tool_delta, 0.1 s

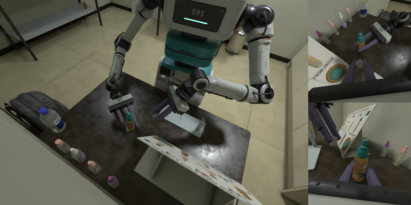R -70 659 343, 48 31 -82, -87 0 -50, 41. L 43 579 365, -56 82 -11, -20 0 98, 26. Base. Camera 695, 5 79 61, 100 -6 0

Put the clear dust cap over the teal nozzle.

R500500500500500500494 L556512490500500500495 B500500500
